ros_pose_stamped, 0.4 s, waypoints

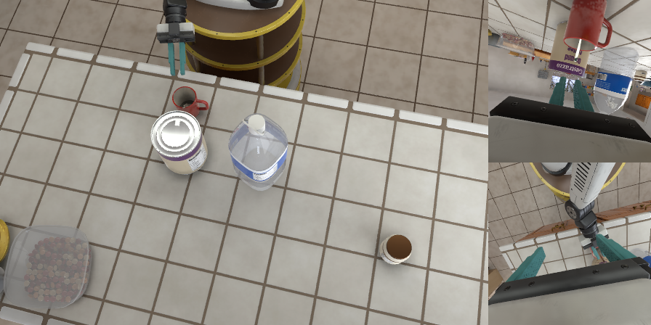R 411 -141 421, 0 0 -100, 0 100 0, 110. L 581 -25 189, 93 25 -28, -27 96 -1, 18. Camera 1252 417 1470, -31 -13 -94, -23 97 -6
right_pose: {position: {x: 0.4105, y: -0.1411, z: 0.4210}, orientation: {x: 0.000, y: -1.000, z: -0.001, w: 0.001}}
right_gripper: {position: 0.1100}
left_pose: {position: {x: 0.5808, y: -0.0251, z: 0.1890}, orientation: {x: -0.112, y: 0.791, z: 0.075, w: 0.597}}
left_gripper: {position: 0.0184}

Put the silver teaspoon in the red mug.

right_pose: {position: {x: 0.4109, y: -0.1406, z: 0.4209}, orientation: {x: 0.000, y: -1.000, z: 0.000, w: 0.001}}
left_pose: {position: {x: 0.5727, y: -0.0294, z: 0.2200}, orientation: {x: -0.106, y: 0.818, z: 0.057, w: 0.562}}
